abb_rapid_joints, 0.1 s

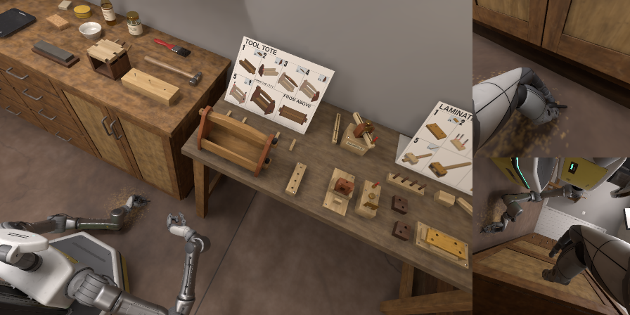R joints 5 71 17 113 143 -65 -130, 534 -342 429, 76 59 -27, -59 80 9, 18, tips 15 27 134, 16 74 135, 7 47 80, -11 43 71. L joints 22 17 -60 85 -31 -61 143, 631 13 21, 53 -52 -67, -71 -71 0, 5, tips 16 -35 134, 17 -64 134, 7 -49 68, -11 -46 61. Torso joints 24. Base. Camera 157 -728 1815, 52 16 -84, 43 -90 10
T_ROB_R: MoveAbsJ [5.2,70.8,16.9,113.3,143.2,-64.5,-129.9], vmax, fine, tool0;
T_ROB_R: g_MoveTo 17.9;
T_ROB_R: Set_thumb [14.6,26.6,134.3];
T_ROB_R: Set_index [16.3,74.5,135.5];
T_ROB_R: Set_middle [7.1,46.9,79.7];
T_ROB_R: Set_ring [-10.7,43.4,71.3];
T_ROB_L: MoveAbsJ [21.6,16.8,-60.3,84.9,-31.1,-60.6,143.2], vmax, fine, tool0;
T_ROB_L: g_MoveTo 5.1;
T_ROB_L: Set_thumb [16.0,-34.9,133.6];
T_ROB_L: Set_index [17.0,-64.0,134.3];
T_ROB_L: Set_middle [7.0,-48.5,68.4];
T_ROB_L: Set_ring [-10.7,-46.0,60.8];
Set_torso [24.4];
Set_base [0.0,0.0,0.0];

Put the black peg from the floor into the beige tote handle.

T_ROB_R: g_MoveTo 17.8;
T_ROB_R: Set_thumb [14.7,26.5,134.3];
T_ROB_R: Set_index [16.1,74.3,135.4];
T_ROB_R: Set_middle [7.0,46.8,79.7];
T_ROB_R: Set_ring [-10.7,43.3,70.6];
T_ROB_L: MoveAbsJ [20.7,17.1,-60.5,86.1,-31.7,-61.1,143.2], vmax, fine, tool0;
T_ROB_L: g_MoveTo 0.0;
T_ROB_L: Set_thumb [15.0,-44.4,130.6];
T_ROB_L: Set_index [18.0,-56.3,132.0];
T_ROB_L: Set_middle [7.0,-49.0,68.1];
T_ROB_L: Set_ring [-10.7,-46.5,60.3];
Set_base [0.0,0.2,0.0];
